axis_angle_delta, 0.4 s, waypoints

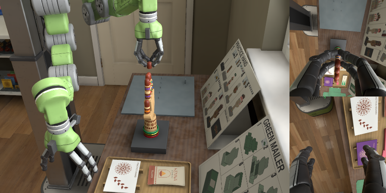R 200 -564 134, 0 1 -100, 98 -20 -1, 126, tips 18 -74 147, 18 74 147, -18 74 147, -18 -74 147. L 398 -186 302, -1 1 -100, 100 5 -1, 0, tips 19 6 146, 18 -6 146, -18 -14 147, -18 14 147. Base. Camera 533 -1164 771, -14 84 -53, 99 13 -5

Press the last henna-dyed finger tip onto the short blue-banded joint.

right position: 0.0 0.0 0.0; index: 0.0 0.0 0.0; middle: 0.0 0.0 0.0
left position: 0.5 -2.1 -1.3; rotation: -0.07 -0.18 -0.98 3.1; thumb: 0.0 -0.5 -0.2; index: 0.0 0.8 -0.3; middle: 0.0 1.1 -0.4; ring: 0.0 -1.1 -0.4
